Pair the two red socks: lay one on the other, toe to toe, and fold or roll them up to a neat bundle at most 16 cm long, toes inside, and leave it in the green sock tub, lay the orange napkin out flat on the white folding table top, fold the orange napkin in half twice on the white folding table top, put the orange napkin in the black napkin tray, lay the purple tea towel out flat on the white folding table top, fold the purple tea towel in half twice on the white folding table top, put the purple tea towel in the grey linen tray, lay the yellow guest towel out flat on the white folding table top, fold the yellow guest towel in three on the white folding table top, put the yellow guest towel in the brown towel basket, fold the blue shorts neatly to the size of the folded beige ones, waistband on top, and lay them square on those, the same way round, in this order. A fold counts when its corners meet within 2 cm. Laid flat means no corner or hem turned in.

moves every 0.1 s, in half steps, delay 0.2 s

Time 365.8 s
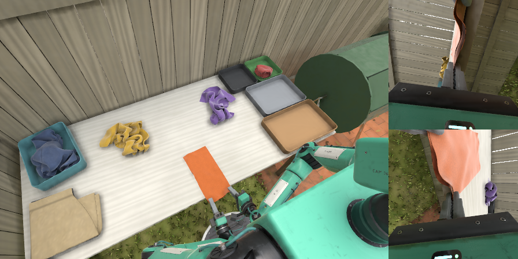C559 R546769322455547576479412542003e632714343 L521770309463500593500600500002e468715242

hold
hold
R500490500498500500500 L500490502488500496500
R500482502494498498500 L500482504476500489500
R500478502494498498500 L498478504470500485500
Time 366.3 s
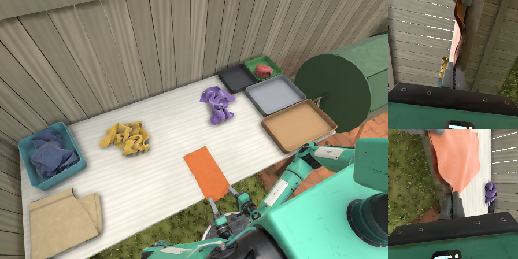C559 R546769322455547576479412542003e632714343 L521770310463500593500600500002e468715242

R500478502494500498500 L498478502470500485500
R500478502494500498500 L500476502472502485500e462474501
R498476502494500498500 L500476502472502485500e464474505
R500478502494500498500 L500478500470500485500e468474501
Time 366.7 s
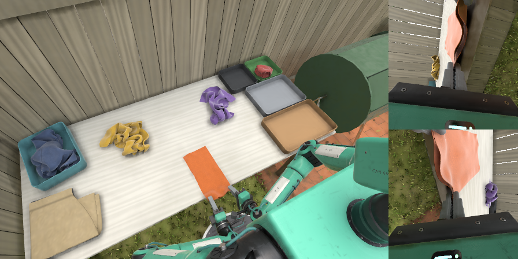C559 R546765323455551574478414546003e634713345 L520766310464522591509598480002e461710240

R500478500494498498500 L500476500470500485500
R502478500494498498500 L502476500470500485500
R502478502494500496500 L500478502472500485500
R498478510486500494500e498484520 L496478508472500487500
